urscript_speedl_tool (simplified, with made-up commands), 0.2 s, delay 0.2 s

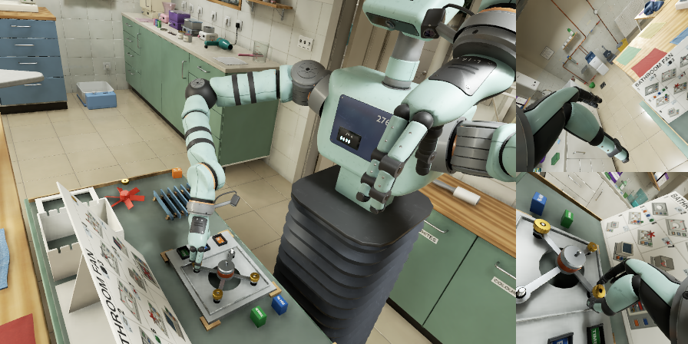R -60 609 586, -1 100 2, -7 2 -100, 14, tips 14 22 104, 15 59 106, 5 38 53. L 151 144 263, 0 100 0, 76 0 65, 81, tips 13 10 103, 18 -89 104, 3 -90 105. Base. Camera 1512, 7 51 86, 99 -14 0

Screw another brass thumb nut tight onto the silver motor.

right: speedl(in_tool([-0.003, 0.001, -0.001, 0.03, -0.03, -1.51]), a=5)
right: rq_move(211)
right: set_thumb([0.000, 0.000, 0.000])
right: set_index([0.000, 0.000, 0.000])
right: set_middle([0.000, 0.000, 0.000])
left: speedl(in_tool([-0.003, -0.001, 0.001, 0.00, 0.00, 0.00]), a=5)
left: rq_move(0)
left: set_thumb([0.000, 0.000, 0.000])
left: set_index([0.000, 0.000, 0.000])
left: set_middle([0.000, 0.000, 0.000])
set_base([0.000, 0.000, 0.00])
